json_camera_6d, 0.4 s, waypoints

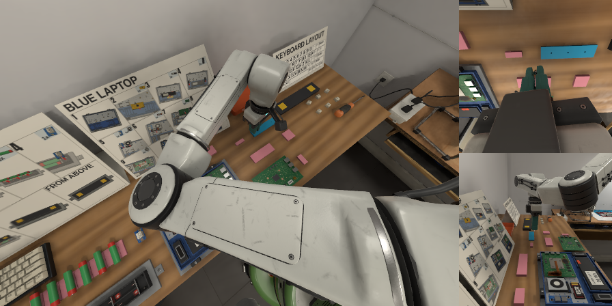R 91 -91 561, 0 38 93, 72 -64 26, 7. Base. Head -35 68. Camera 569, 0 -38 -93
{"arm": {"position": [0.091, -0.091, 0.561], "rotation": [-0.690, -0.670, 0.272, 0.724, -0.639, 0.262], "gripper": 0.007}, "base": [0.000, 0.000, 0.000], "head": [-0.610, 1.185]}

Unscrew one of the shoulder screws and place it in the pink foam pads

{"arm": {"position": [0.115, -0.109, 0.596], "rotation": [-0.578, -0.756, 0.307, 0.816, -0.535, 0.220], "gripper": 0.000}, "base": [0.000, 0.000, 0.000], "head": [-0.610, 1.185]}
